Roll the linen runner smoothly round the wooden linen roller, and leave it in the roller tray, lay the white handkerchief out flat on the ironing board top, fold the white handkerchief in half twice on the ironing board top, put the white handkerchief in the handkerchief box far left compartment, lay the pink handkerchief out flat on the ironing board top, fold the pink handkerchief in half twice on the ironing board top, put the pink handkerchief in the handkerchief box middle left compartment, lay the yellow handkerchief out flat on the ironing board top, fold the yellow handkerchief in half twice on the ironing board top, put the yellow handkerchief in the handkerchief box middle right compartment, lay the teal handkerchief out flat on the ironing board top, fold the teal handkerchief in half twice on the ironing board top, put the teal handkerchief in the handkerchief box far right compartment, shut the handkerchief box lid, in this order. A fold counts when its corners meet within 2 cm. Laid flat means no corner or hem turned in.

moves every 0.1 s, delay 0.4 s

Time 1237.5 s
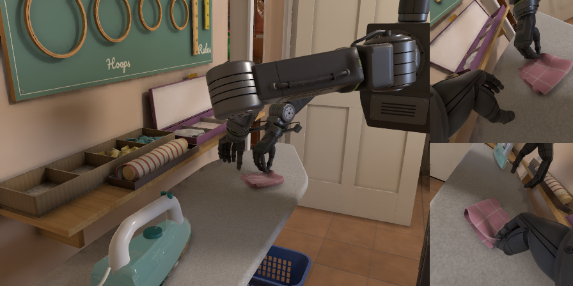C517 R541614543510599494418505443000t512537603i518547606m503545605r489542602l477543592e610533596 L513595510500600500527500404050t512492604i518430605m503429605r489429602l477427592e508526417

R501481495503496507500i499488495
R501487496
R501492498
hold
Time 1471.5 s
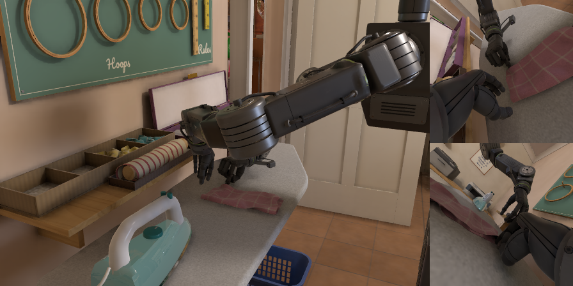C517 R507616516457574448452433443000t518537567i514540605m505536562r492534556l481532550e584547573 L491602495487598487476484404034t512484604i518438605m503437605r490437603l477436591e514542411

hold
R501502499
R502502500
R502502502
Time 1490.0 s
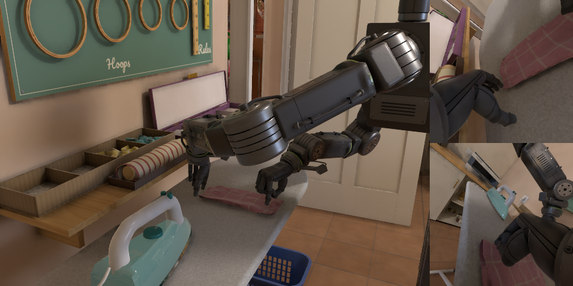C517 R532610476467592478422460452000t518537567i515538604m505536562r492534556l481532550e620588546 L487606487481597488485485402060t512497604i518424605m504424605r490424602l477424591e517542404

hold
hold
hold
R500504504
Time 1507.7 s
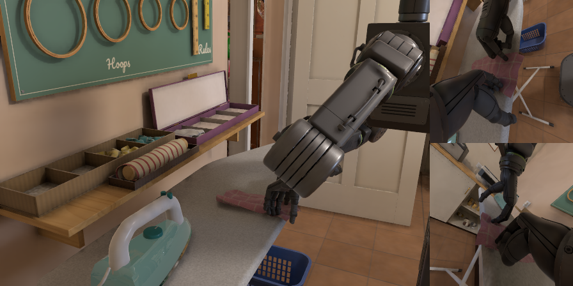C517 R548617488466590471431456442000t518537567i515541605m505536562r492534556l481532550e634582564 L542614464491596475538480410060t512497604i518424605m504424605r490424602l477424591e532546384

Li500502500
R501500500
R501498500
R501496501
R501494502501500500500
R501494503i500499500
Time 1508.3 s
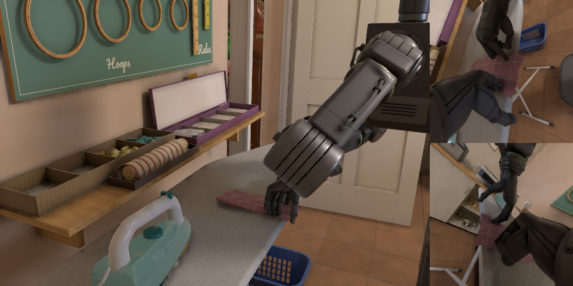C517 R548616488466590471431455442000t518537567i515540605m505536562r492534556l481532550e634582564 L543614464491597475538480410060t512497604i518425605m504424605r490424602l477424591e532546384

R498496506499498502500i500501500
R494498510497497504500 Li501502500
R488500516495496505500
R484500520494496506500i500501501
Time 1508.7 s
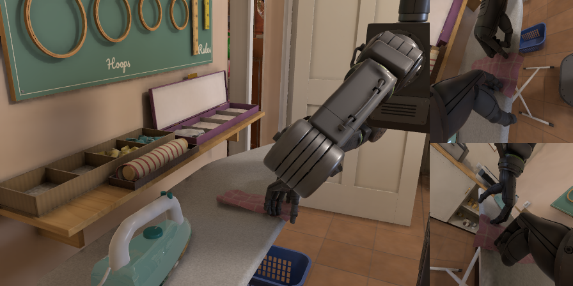C517 R549615488467590471431456442000t518537567i515537603m505536562r492534556l481532550e634582565 L543614464491597475538480410060t512497604i517424605m504424605r490424602l477424591e532546384

R481501521494496506500
R481501520494496506500
R482501517i499503501 Li501501501
R485502514
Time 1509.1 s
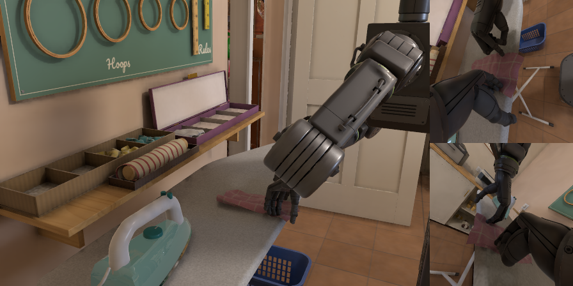C517 R546614492464587467435451441000t518537568i515537604m505536562r492534556l481532550e631578570 L543614464491596475538480410060t512497604i517425605m504424605r490424602l477424591e532546384

R487504510
R489506507
R492506504
R496504502500500501500
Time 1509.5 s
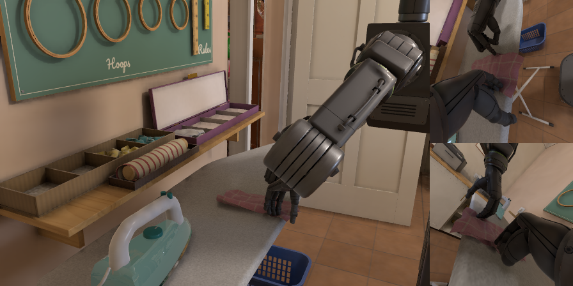C517 R541614497461584462440445442000t518537567i515539604m505536562r492534556l481532550e625573576 L543614464491596475538480410060t512497604i518425605m504424605r490424602l477424591e532546384

hold
Li501501500
hold
hold
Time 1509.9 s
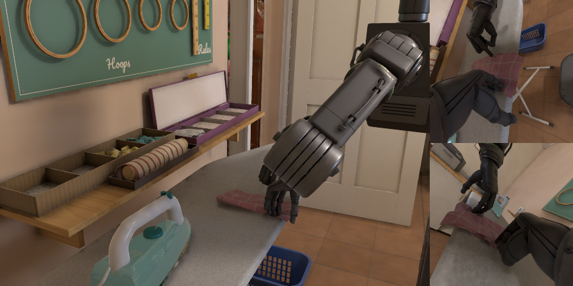C517 R537615499461583461440445442000t518537567i514540605m505536562r492534556l481532550e620570578 L543613464491597475538480410060t512497604i518425606m504424605r490424602l477424591e533546384

R500501499 Li501500499
R500503499
R499505498
R499506498
R500505499
Li501501501
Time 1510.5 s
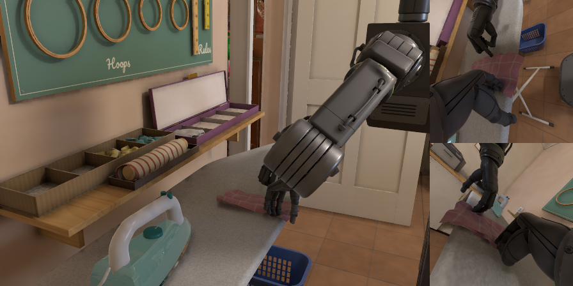C517 R537616499460583461441444442000t518537567i514540605m505536562r492534556l481532550e620570578 L543614464491596475538480410060t512497604i518424605m504424605r490424602l477424591e533546384

R501504500
R500503500
hold
R500502500
Ri500499500
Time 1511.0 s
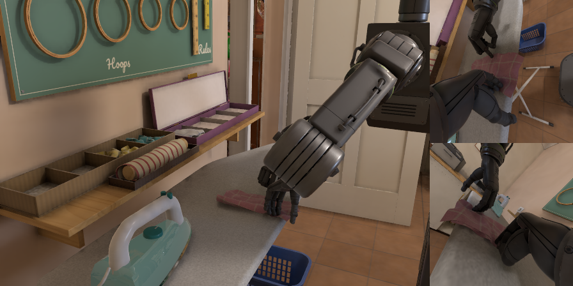C517 R537617499460583461441444442000t518537567i514541605m505536562r492534556l481532550e620570577 L543614464491596475538480410060t512497604i518424605m504424605r490424602l477424591e532546384

R502502499
R504502498
R506502497
R507502496
R508502496
R508502496
R508502497
R507502497 Li501500500
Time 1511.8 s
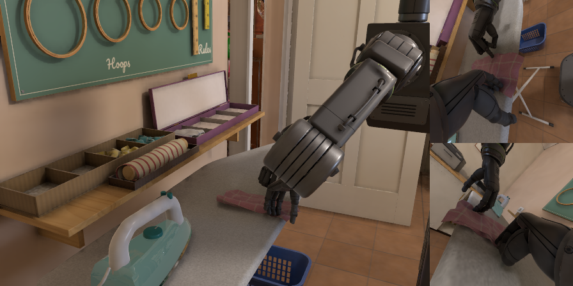C517 R537617498460583461441444442000t518537567i514540605m505536562r492534556l481532550e621571577 L543614464491597475538480410060t512497604i518425605m504424605r490424602l477424591e533546384

hold
hold
hold
R502502499
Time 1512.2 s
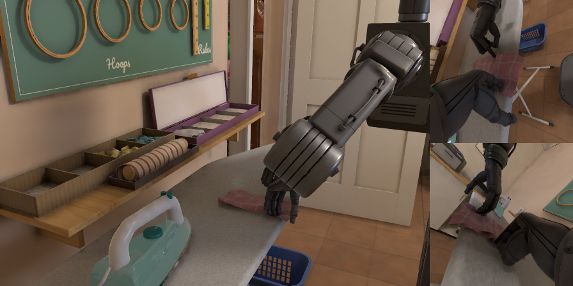C517 R539617497460583461441444442000t518537567i514541605m505536562r492534556l481532550e622572576 L543614464491597475538480410060t512497604i518425605m504424605r490424602l477424591e533546384

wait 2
R501502500
R499502501
R496502502i500499499
R494502502
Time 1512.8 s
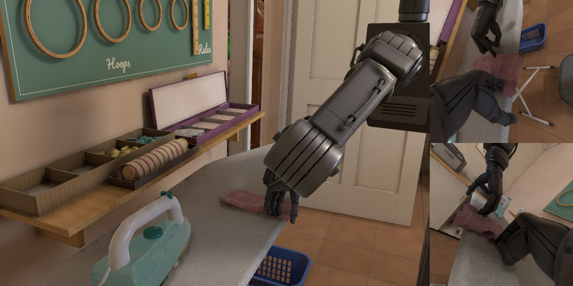C517 R540617497460583461441444442000t518537567i514541605m505536562r492534556l481532550e624572576 L543614464491596475538480410060t512497604i518424605m504424605r490424602l477424591e533546384

R493502503
R492502504i500499500
R492503504
R492502504i500501500
R492502503i500502500
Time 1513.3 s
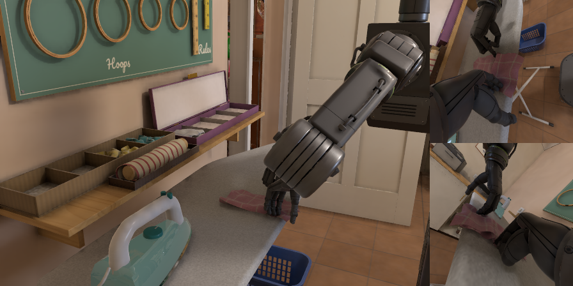C517 R539616497460583461441444442000t518537567i515538604m505536562r492534556l481532550e622572576 L543614463491596475538480410060t512497604i518424605m504424605r490424602l477424591e533546384

hold
Ri500502501
hold
hold
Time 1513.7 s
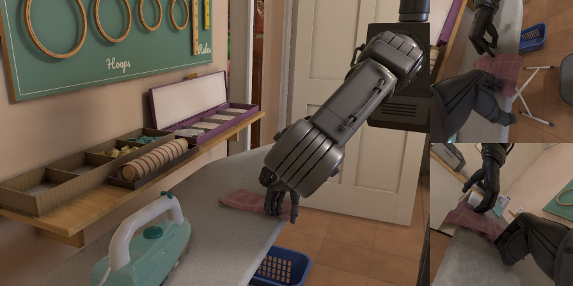C517 R537616498460583461441444442000t518537567i515538604m505536562r492534556l481532550e620571577 L543614463491596475538480410060t512497604i518424605m504424605r490424602l477424591e533546384

R500502500i499500500
R501500500
R501498501
R502495502
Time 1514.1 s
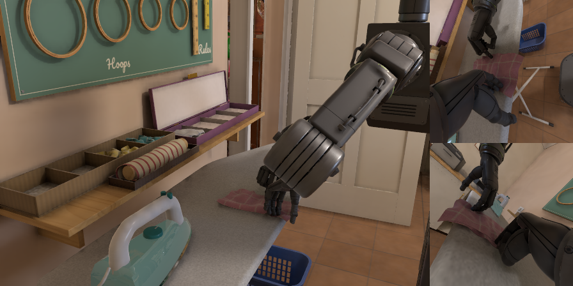C517 R536617499460583461441444442000t518537567i515540604m505536562r492534556l481532550e619570577 L543614464491596475538480410060t512497604i518424605m504424605r490424602l477424591e533546384

R502493502
R501491501 Li500500501
R495489501501503498500
R488488501503507495500
R480488502505511493500 Li501500500
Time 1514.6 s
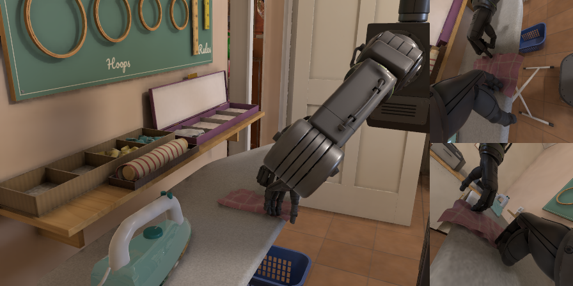C517 R536616499460583461441444442000t518537567i514540605m505536562r492534556l481532550e619570577 L543614464491596475538480410060t512497604i518424605m504424605r490424602l477424591e532546384

R475489503506512493500 L500502499
R475494505505510495500
R478501506 Li501500499
R482507506
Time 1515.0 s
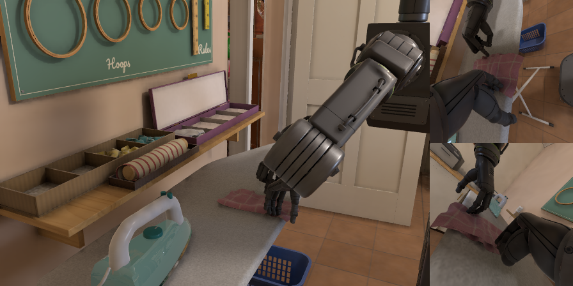C517 R535613499461584463438446443000t518537567i514540605m505536562r492534556l481532550e620570577 L543613464491597475538480410060t512497604i517425606m504424605r490424602l477424591e532546384

R485511506
R488511505
R490510505
R492509504
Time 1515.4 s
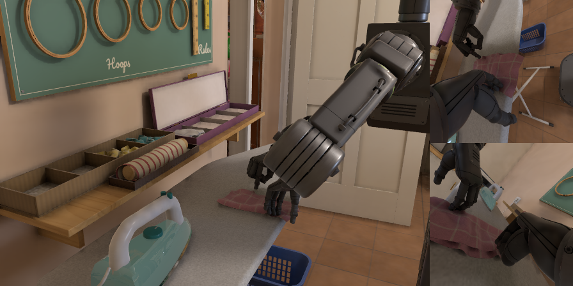C517 R527610501463588471429453447000t518537567i514540605m505536562r492534556l481532550e618575572 L543613463492597475538480410060t512497604i518424606m504424605r490424602l477424591e533546384

R493508504
R493506504 Li500501501
R493505504
R492505504
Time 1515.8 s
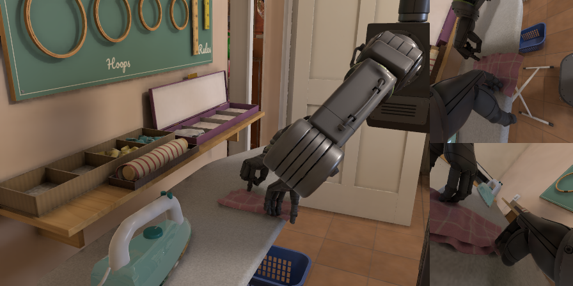C517 R522614503463588472429453448000t518537567i514540605m505536562r492534556l481532550e614574571 L542614463492596475538480410061t512497604i518424605m504424605r490424602l477424591e532546384

R491504504
R490504505
R490503506
R490502506
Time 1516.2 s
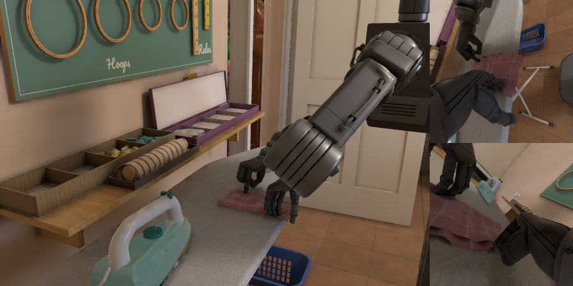C517 R520615504463588472429453448000t518537567i514540605m505536562r492534556l481532550e612573571 L543614463492596475538480410060t512497604i518424605m504424605r490424602l477424591e532546384

R491501506
R493499505
R495497504
R497493503
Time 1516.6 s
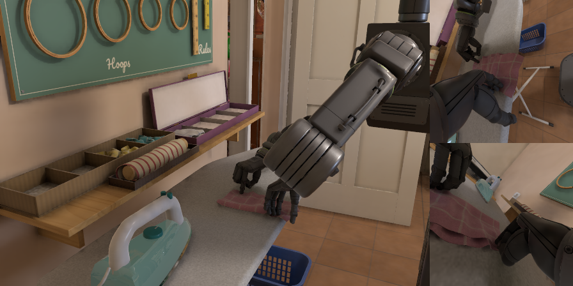C517 R517616505462588472429453448000t518537567i514540605m505536562r492534556l481532550e609571572 L543613463492597475538480410060t512497604i518425606m504424605r490424602l477424591e532546384

R499489504
R503486506 Li500500499
R508483510
R514482515
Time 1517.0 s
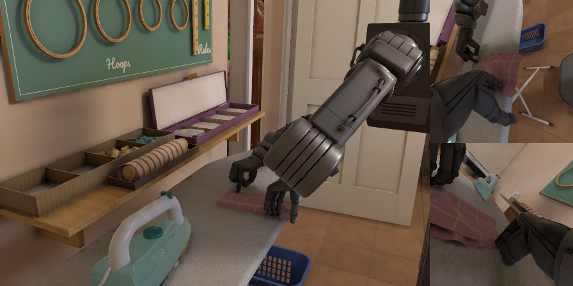C517 R515616507462588472429453448000t518537567i514540605m505536562r492534556l481532550e607569573 L543613464492597475538480410060t512497604i518425606m504424605r490424602l477424591e532546384

R519481518
R516486515
Li500501501
hold
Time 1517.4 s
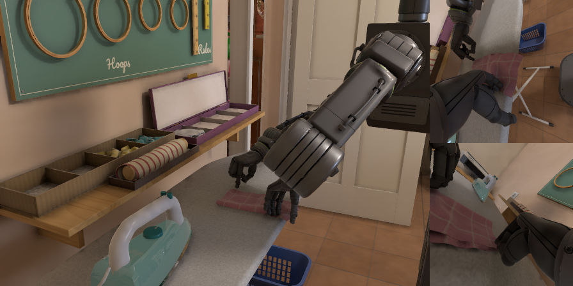C517 R515612509463588472429453448000t518537567i514540605m505536562r492534556l481532550e607568575 L542614463492596475538480410060t512497604i518424605m504424605r490424602l477424591e532546384

hold
hold
hold
Rt499500507i499507502m500500503
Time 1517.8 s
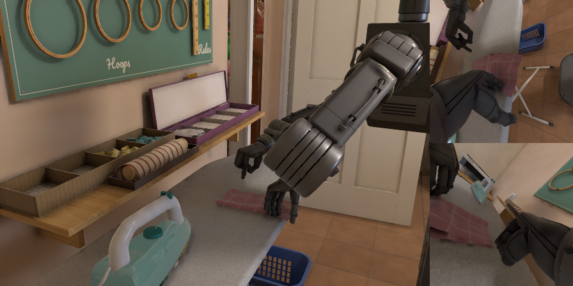C517 R520607513462588472429453448000t518537567i514540605m505536562r492534556l481532550e612565580 L543614463492596475538480410060t512497604i518424605m504424605r490424602l477424591e532546384

Rt498493525i499523504m500502518r500499511l500499504
Rt496472536i501534503m499519536r499508532l500501522
Rt496457528i502539498m498546537r498538545l497521539
Rt497461513i504529496m499545524r498552534l494546534
Rt499475500m500535507l494550515
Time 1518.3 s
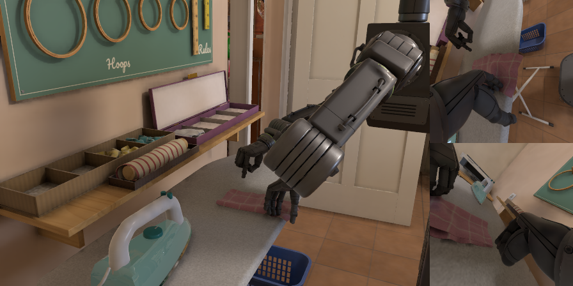C517 R520607514462588472429453448000t518537569i514541605m505536563r492534556l481532550e612564580 L543614464492596475538480410060t512497604i518425605m504424605r490424602l477424591e532546384

Rm500516500r500525500l498536497
Rr500511499l501516494
Rm500503500r500506499l501507497
Rl500503498
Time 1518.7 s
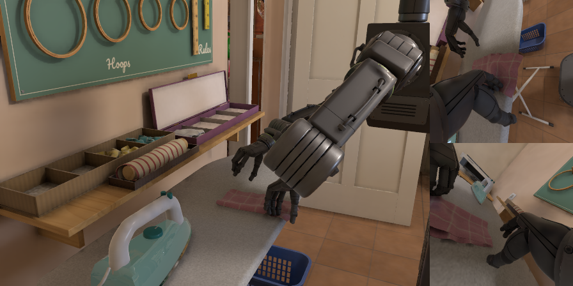C517 R520607514463588472429453448065t513500605i515582606m503573605r490564602l478550590e612564580 L543614464492596475538480410060t512497604i518425605m504424605r490424602l477424591e532546384

Rl500502499 Li499500500
hold
hold
hold
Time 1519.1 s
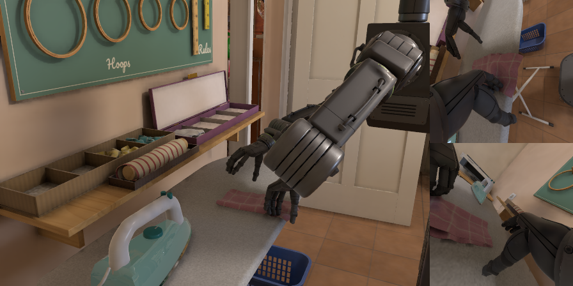C517 R520607514462588472429453448081t513490603i517589604m503589605r490589602l477586586e612564580 L543614464492596475538480410060t512497604i518425605m504424605r490424602l477424591e532546384

R501497500 L500499500i501500500
R501491500e500491501 L500492500e500491500
R501482500e500482500 L500483500e500483500
R501476500e500474500 L501476500e500475500
R501476499e500474499 L501477500e500475501
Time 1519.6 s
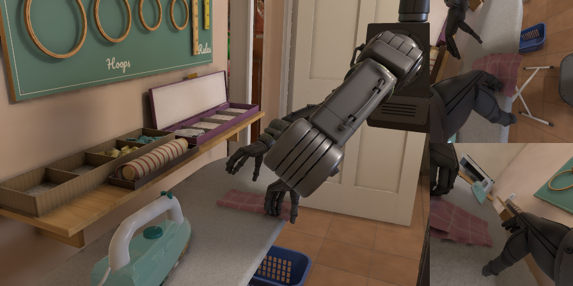C517 R520607514462588472429453448081t513490603i517589604m503590605r489590602l477587586e612564580 L543614463492596475538480410060t512497604i517425605m504424605r490424602l477424591e532546384

R501483499e500481499 L501483500e500481500
hold
hold
hold
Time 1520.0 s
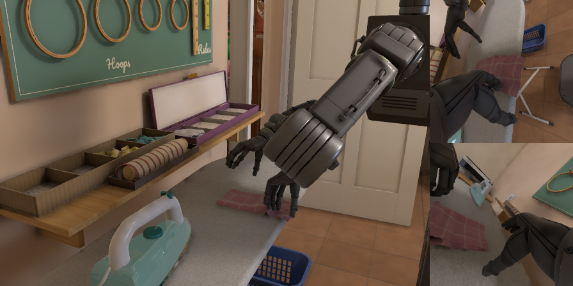C517 R520601514462588472429453448081t513490603i517589604m503590605r489590602l477587586e612560580 L542608464492596475538480410060t512497604i518425605m504424605r490424602l477424591e532542384

R501500500
hold
hold
hold
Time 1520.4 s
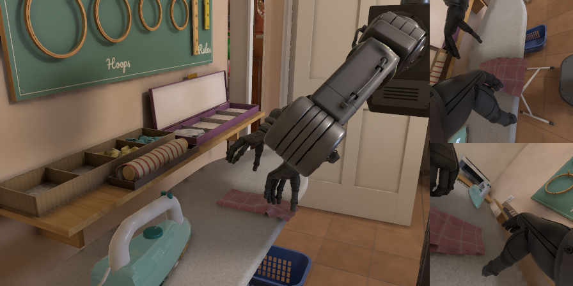C517 R520598513463588472429453448081t513490603i517589604m503590605r489590602l477587586e612556580 L542605464492596475538480410060t512497604i518425605m504424605r490424602l477424591e532538384

hold
hold
hold
L501501499
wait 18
R514502498499502502500t500505502i500499501m500498500r500498500l500498501 L503502497507499502500
R526504496498504504500t500509502i500493501m500493500r500493500l500494503 L505502494514499503500
R537506493497505505500t500510501i500488501m500488500r500488500l500491504 L508504491519498504500
R542507490496506506500t500509500i500487500m500488500r500488500l500495502 L509504489521498505500t500497500i500502500m499503500r500502500l500501500
R544508485495506508500t499504500i500495500m500490500r500495500l500496502 L510505489521498506500t500495500m499501500
R546509481495507511500t499505500i500495500m500495500r500495500l499496501 L510506489521498506500t500498500m500502500l499502500
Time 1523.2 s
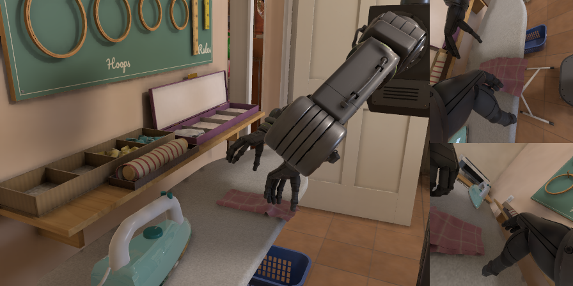C517 R520598513462588472429453448081t513490603i517589604m503589605r490590602l477586587e613556580 L542605463491597476538481410060t512497604i518425605m504424605r490424602l477424591e533537383

R549509478495507513500t500506500i500495500m500495500r500495500 L511506490521498507500t500498500i500501500m500501500r500504500l499501500
R552510476495507514500t500505500m500495500l500496500 L512506490520498507500t500492500i500504500m500503500r500506500l499502499
R552512476495507514500t500505500i500495500m500495500r500495500 L512506491520498508500t500496500i500505500m500505500r500504500l499500499
R549514476495506514500t500504500i500495500m500495500r500495500l500497500 L510507493520498508500t500496500i500505500m500505500r500505500
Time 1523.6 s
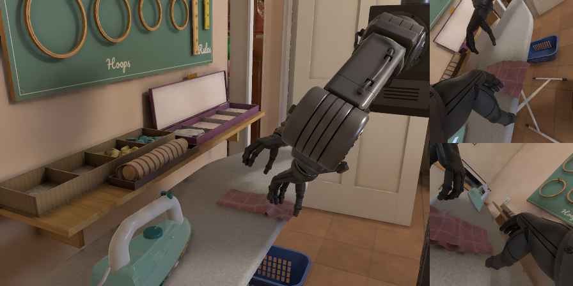C517 R531600511456585471429447454062t513502604i517575605m503576605r490577602l478576591e628565575 L544606461487599496541502409057t513495604i518426605m503426605r490425602l478427592e538532376

R543515478494506514500t500504500m500496500r500495500l500497500 L508508494520498508500t500498500i500505500m500505500l500502499
R537515481494506514500t500504500r500496500 L507508495521498508500i500501500m500501500
R529515484495505512500t500505500i500498500 L505508496520498508500t500491499i500504500m500502500l500502500
R522515487497504511500t500501500i500499500 L504508497520498508500t500499500i500501500m500501500
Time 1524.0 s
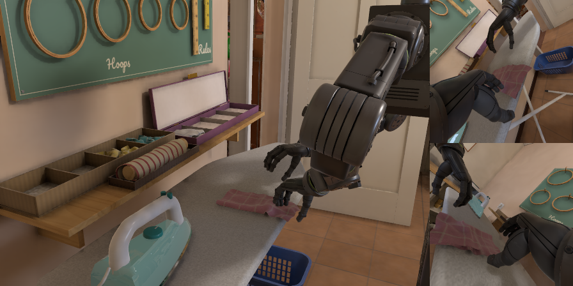C517 R546602504443576470434435462050t512507605i517570605m503570605r490572602l477571592e650572563 L547608459479596516543524413048t513489605i518429605m503428605r490430602l477430592e542530372

R515516489498503509500t500504500i500497500m500498500 L504509499520498509500t500492499i500506499m500504499
R512517489498503509500t501500500i501500500m500499500 L504510501519498509500t500503500i500499500m500502500
R509517489498503508500t500500499 L504510502519498509500t500503500i500499500m500501500
R508517489498502508500t500499500i500501500m500501500 L504511503519498509500
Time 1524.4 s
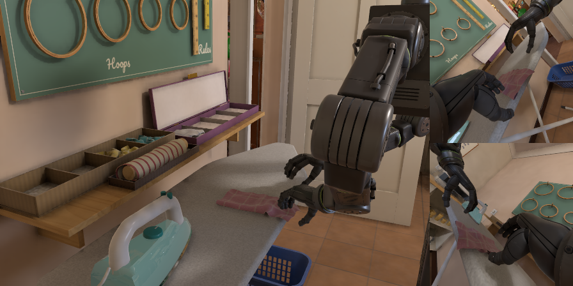C517 R558606498431565470442424470042t512512605i517566605m503566605r490566602l477568592e665573549 L549610457470589535542545421041t513486604i518433605m503432605r490433602l477432592e546533372

R505517488498502508500 L505512504519498509500
R504517488498502508500 L505512504519498509500
R501518489498502508500 L505513505519498509500e518534516
R499518490498502508500 L504512505518498509500e521532515
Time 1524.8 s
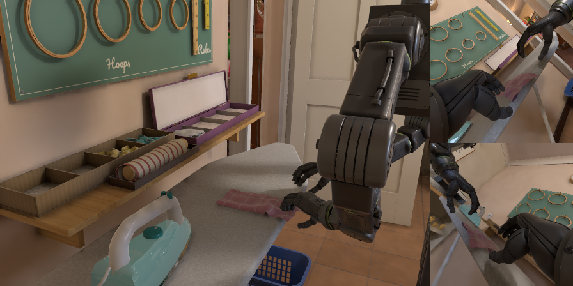C517 R562610494423557471449418474039t513514604i518565605m503565605r490566602l477568592e668574542 L549612458462577552538564434037t513484604i518435605m503435605r490433602l477432592e549540373

R499515493 L504510504513498506500
hold
hold
L500502501501500501500
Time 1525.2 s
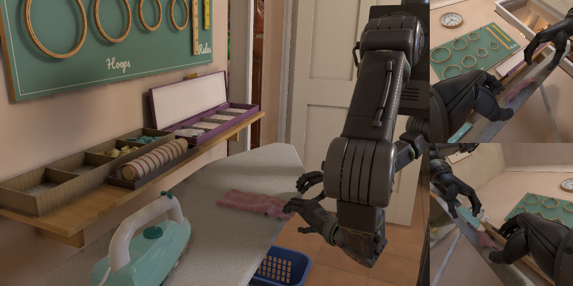C517 R563615491418550471456413477040t513513605i517565605m503566605r490566602l477568592e666576537 L550614459454560565533580449039t513486604i518434605m503435605r490433602l477432592e553550378

hold
R500501500
L500500500500500500500
hold
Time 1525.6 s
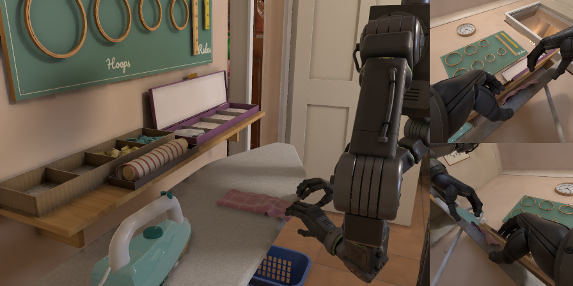C517 R562618489415545472460411478040t513513605i517565605m503566605r490566602l477568592e664578534 L551616460450550571529587459039t513487604i518434605m503435605r490433602l477432592e557556380

hold
R500501501
R499502501
hold
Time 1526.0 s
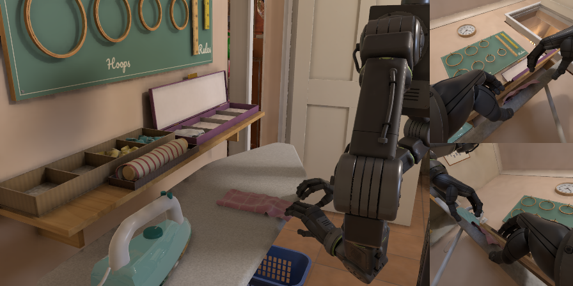C517 R562618489415545472460411478040t513513605i517565605m503566605r490566602l477568592e664578534 L551616460450549571528587460039t513487604i518434605m503435605r490433602l477432592e557556381

hold
hold
hold
R500500501 L499502502
R498500501 L498502504
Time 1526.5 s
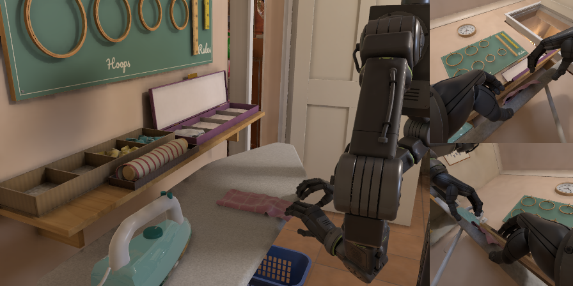C517 R562618489416545472460411478040t513513605i517565605m503566605r490566602l477568592e663578534 L551616460450550571529587459039t513487604i518434605m503435605r490433602l477432592e557556381

R496501501 L496502505
R495501501 L496501506
R495501501 L495501506e503501500
R494500501 L495501507
R494500500 L496501507
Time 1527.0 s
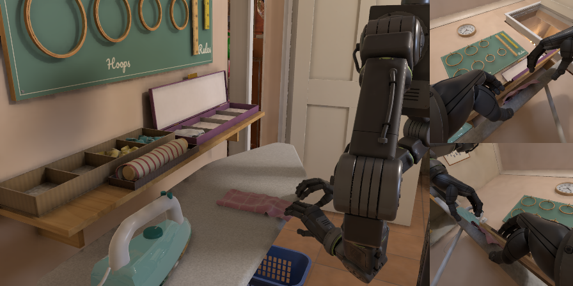C517 R562618489415545472460411478040t513513605i517565605m503566605r490566602l477568592e663578534 L551616461450550571528587459039t513487604i518434605m503435605r490433602l477432592e557556381

R494500500 L496500507
R494500499 L497500507
R494501499499500501500 L496501508e503502500
R494501498 L496501508e503503501
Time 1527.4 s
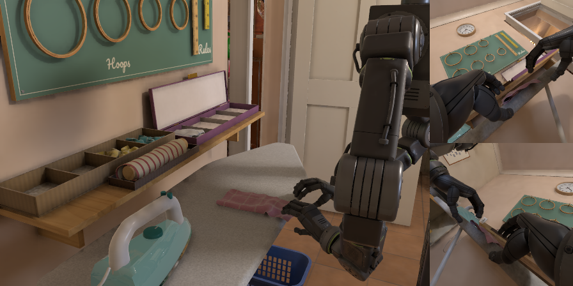C517 R560618489416545472460411478040t513513605i517565605m503566605r490566602l477568592e662578534 L549617463450550571528587459039t513487604i518434605m503435605r490433602l477432592e557557381

R494501498 L496501508500500499500
R494501497 L496501507
R494501496 L496501507
R494501495 L496501506
